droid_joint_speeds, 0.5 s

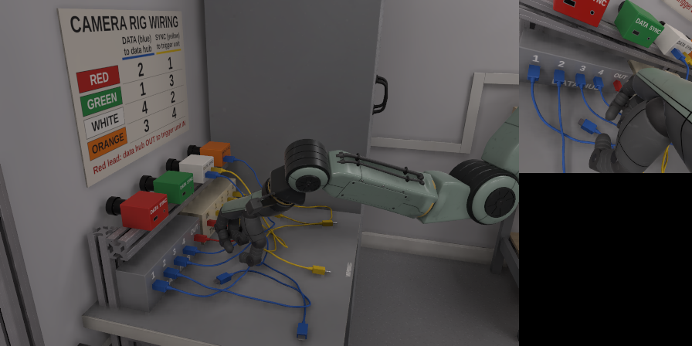R joints -45 30 79 -31 -82 58, 628 411 64, 8 10 -99, 97 -25 5, 12, tips 22 34 129, 23 79 131, 8 52 89, -13 48 80. Torso joints 631. Camera 197 963 512, 53 -77 -36, -83 -56 0

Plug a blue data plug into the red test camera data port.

[0.01, 0.13, -0.29, -0.07, 0.06, 0.21, 0.89, 0.000, 0.000, 0.000, 0.000, 0.000, 0.000, 0.000, 0.000, 0.000, 0.000, 0.000, 0.000, 0.000]
